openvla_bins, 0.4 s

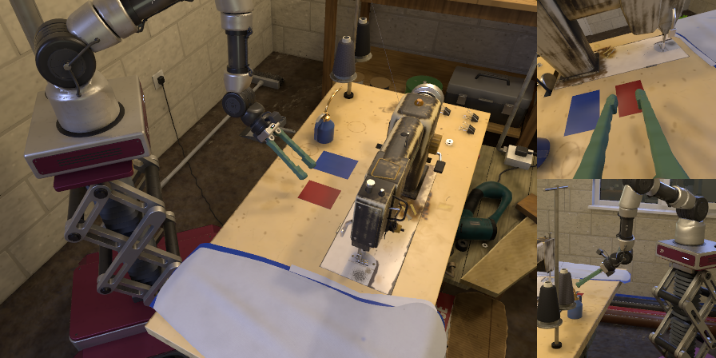R 103 -29 1146, 70 70 11, -52 61 -59, 35. Camera 856, -5 -72 -70

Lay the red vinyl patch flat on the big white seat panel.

128 131 131 128 125 130 93
